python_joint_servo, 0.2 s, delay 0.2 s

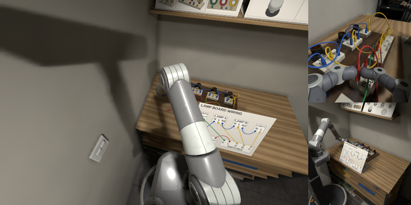R joints -33 64 -6 89 -93 81 -144, 670 40 101, 35 -85 -39, -92 -39 1, 4, tips 0 -17 158, 30 123 159, 0 11 159, -30 126 156. Torso joints 837. Base. Head 16 55. Camera 10 177 876, 55 16 -82, 27 -96 0
arm.servo_j([-0.574, 1.119, -0.109, 1.545, -1.616, 1.417, -2.509])
arm.gripper.move(0.004)
arm.move_thumb(0.000, -0.017, 0.158)
arm.move_index(0.030, 0.123, 0.159)
arm.move_middle(0.000, 0.011, 0.159)
arm.move_ring(-0.030, 0.126, 0.156)
torso.move(0.837)
base.move(0.000, 0.000, 0.000)
head.move(0.276, 0.961)

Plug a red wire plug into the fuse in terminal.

arm.servo_j([-0.547, 1.159, -0.127, 1.534, -1.639, 1.371, -2.464])
arm.gripper.move(0.000)
arm.move_thumb(0.000, -0.008, 0.153)
arm.move_index(0.030, 0.125, 0.157)
arm.move_middle(0.000, -0.002, 0.152)
head.move(0.274, 0.961)
